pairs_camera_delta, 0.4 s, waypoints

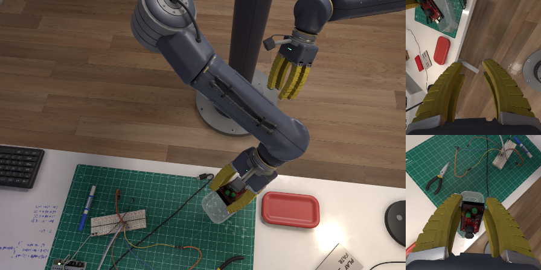R 57 161 719, -50 64 59, -60 -74 29, 48. L 228 -127 813, -22 80 55, -35 -59 72, 41. Camera 882, -2 -39 -92

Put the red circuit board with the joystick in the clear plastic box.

R: position x=+0 y=+5 z=+11 rotation rx=-0.4 ry=+0.9 rz=+0.0 grip=-8 | L: position x=-1 y=+0 z=+0 rotation rx=+0.1 ry=+0.1 rz=-0.1 grip=-1
